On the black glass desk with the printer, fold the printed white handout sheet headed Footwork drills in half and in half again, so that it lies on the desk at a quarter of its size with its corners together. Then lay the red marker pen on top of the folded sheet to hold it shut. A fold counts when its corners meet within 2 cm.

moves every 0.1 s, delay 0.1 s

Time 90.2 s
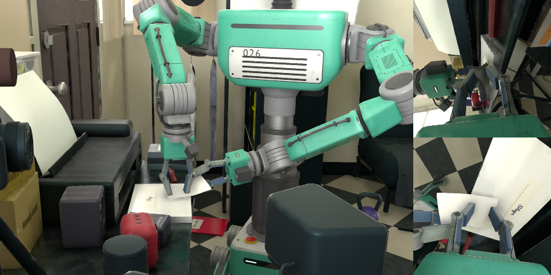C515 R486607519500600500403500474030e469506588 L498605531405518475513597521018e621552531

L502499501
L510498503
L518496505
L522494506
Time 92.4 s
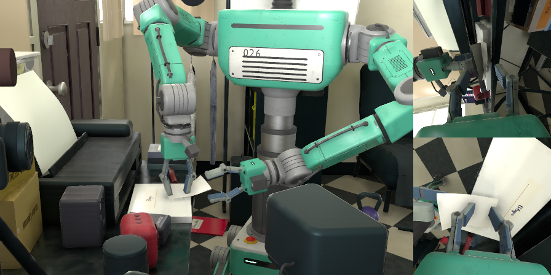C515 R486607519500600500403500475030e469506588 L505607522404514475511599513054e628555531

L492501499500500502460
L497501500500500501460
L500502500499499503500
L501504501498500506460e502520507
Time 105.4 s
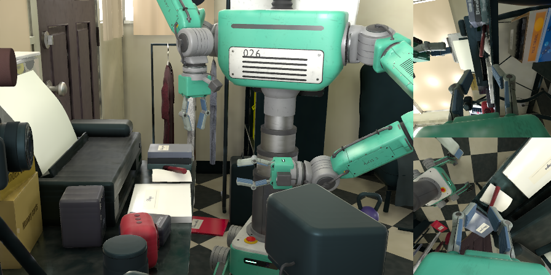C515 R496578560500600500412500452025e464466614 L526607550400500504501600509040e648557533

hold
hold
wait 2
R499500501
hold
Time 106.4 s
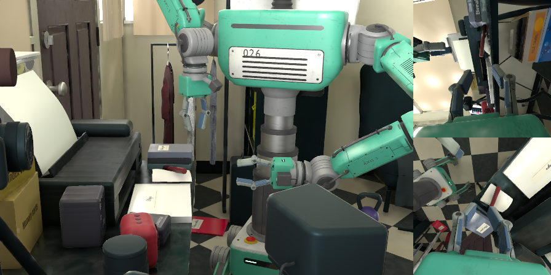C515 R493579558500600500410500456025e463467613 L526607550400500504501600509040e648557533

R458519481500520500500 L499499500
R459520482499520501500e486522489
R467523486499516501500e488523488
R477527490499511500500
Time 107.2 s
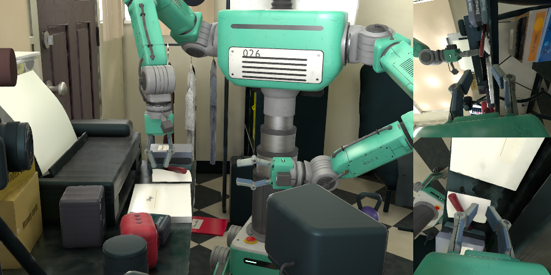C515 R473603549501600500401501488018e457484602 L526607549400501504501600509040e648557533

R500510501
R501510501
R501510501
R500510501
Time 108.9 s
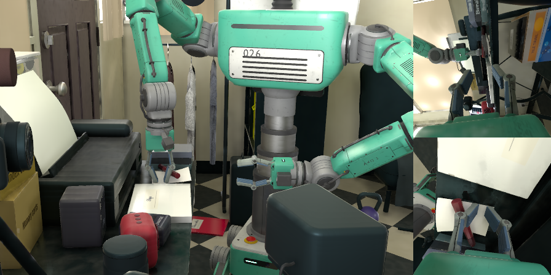C515 R473611549500600500401500488017e458489599 L526607550400500504501600509040e648557533

R500494501500500500509
R500493501
R500493501
R500493502
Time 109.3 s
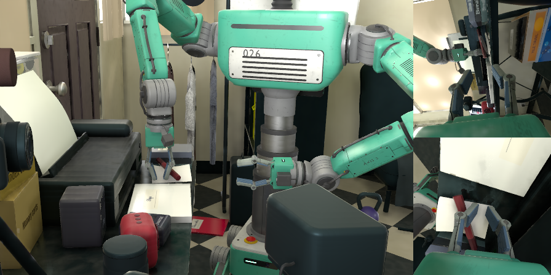C515 R473609549500600500401500488017e458488600 L526607549400500504501600509040e648557533

hold
R500497501
hold
hold
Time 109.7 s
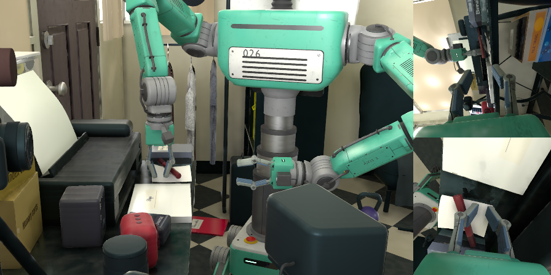C515 R473608549500600500401500488017e458487600 L526607549400500504501600509040e648557533

hold
hold
hold
hold
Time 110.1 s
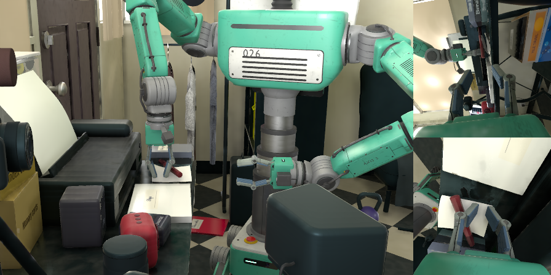C515 R473608549500600500401500488017e458487600 L526607549400500504501600509040e648557533

hold
hold
hold
hold
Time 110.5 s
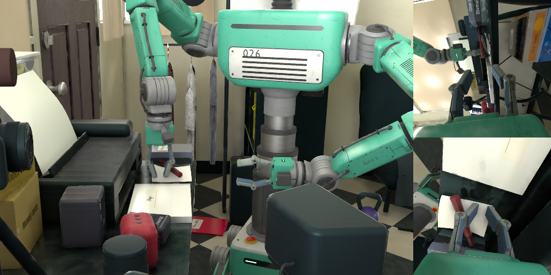C515 R473608549500600500401500488017e458487600 L526607549400500504501600509040e648557533

hold
hold
hold
hold
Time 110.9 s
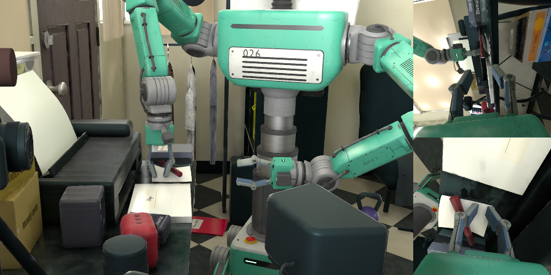C515 R473608549500600500401500488017e458487600 L526607549400500504501600509040e648557533

hold
hold
hold
hold
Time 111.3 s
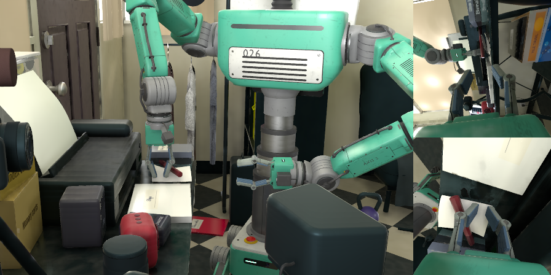C515 R473608549500600500401500488017e458487600 L526607549400500504501600509040e648557533

hold
hold
hold
hold
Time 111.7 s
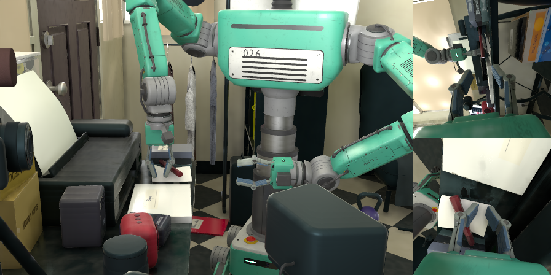C515 R473608549500600500401500488017e458487600 L526607549400500504501600509040e648557533

R500496502
R500494502
R500493501
R500493501
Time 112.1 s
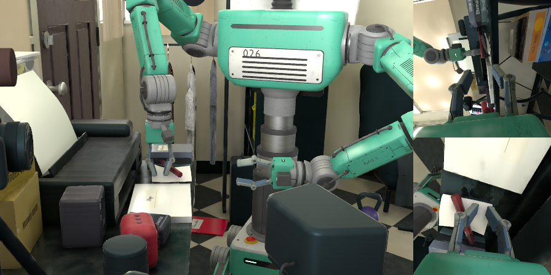C515 R473606549500600500401500488017e458486601 L526607550400500504501600509040e648557533

R500493501
R500493501
hold
hold
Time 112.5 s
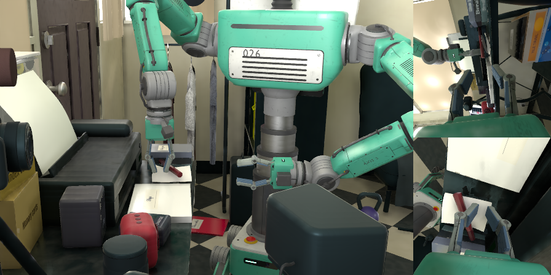C515 R473604549500600500401500488017e458484602 L526607550400500504501600509040e648557533

hold
R501490502500500500516 L492497501499499493460
R502483504500498500500 L484494503499497486500
R506485510500491500500 L481492506499498484500
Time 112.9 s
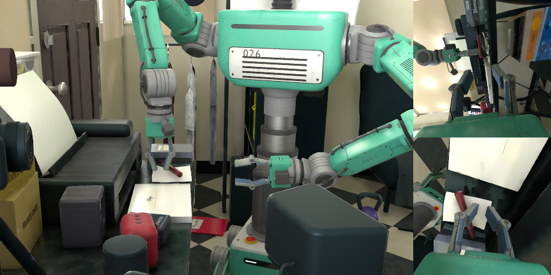C515 R473600549500600500401500487017e458482603 L523606549401510502510599508040e646555532

R510493516500482500500 L481494507500498483500
R512497519500478500500 L481494505500498483500
R511499519500479500500 L481494504499498483500
R508504515500485500500 L482494504499497483500
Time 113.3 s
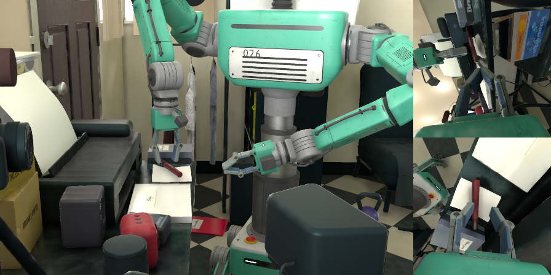C515 R478599557500600500409500459033e458478606 L515604552406534499534594508000e630537527

R505510509500492500500 L482495504499497482500e445441504
R502514504500497500500 L482495504499497482500
R501514502 L482494503499497482500
R500514501 L482495503499497483500
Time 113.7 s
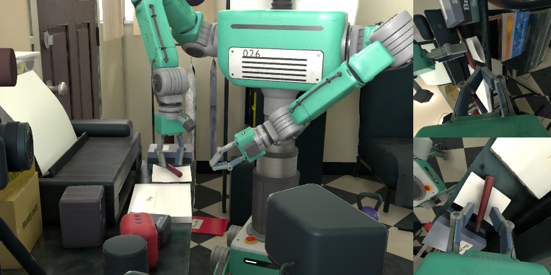C515 R479605559500600500412500452033e459481604 L507602553418557495556582509000e606512532

R500513501500500500466e497514492 L482496503499498484500
R501507500 L482499502499498490500
L482501501
L483504501500500499500
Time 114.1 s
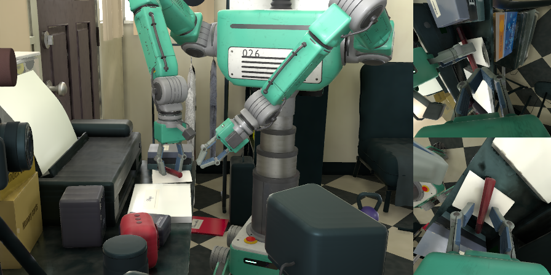C515 R479609559500600500412500452031e459484602 L498603553427568492568573510000e589499542

L484505500
L488510500
L493513500
L498512500
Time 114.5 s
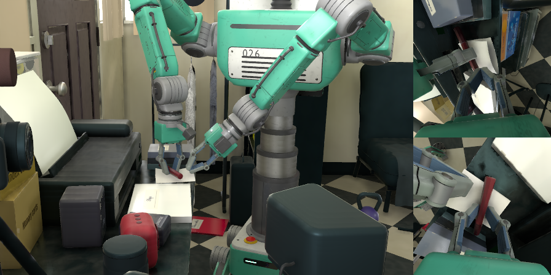C515 R479609559500600500412500452015e459484602 L492607553428569493568573510000e584504544

L500511500e499516496
L501510501e500515496
L501508501e500511497
L501506500e498508499
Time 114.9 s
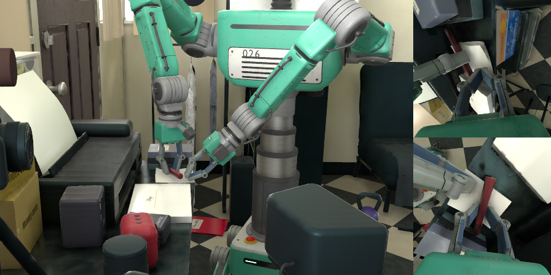C515 R479608559500600500412500452015e459484602 L492611553427568493568573510000e583508543

Le499507499
hold
hold
hold
hold
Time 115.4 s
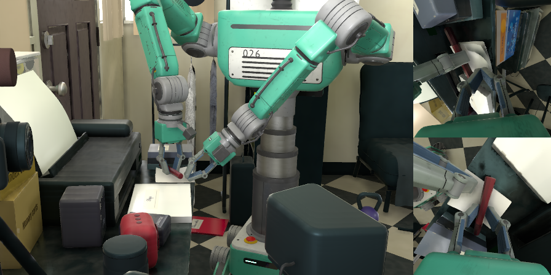C515 R479609559500600500412500452015e459484602 L492611553427568493567573510000e584509542

hold
R501500500
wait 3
L501503501
L501501501
R500499500 L500501499
R499499501 L499501497
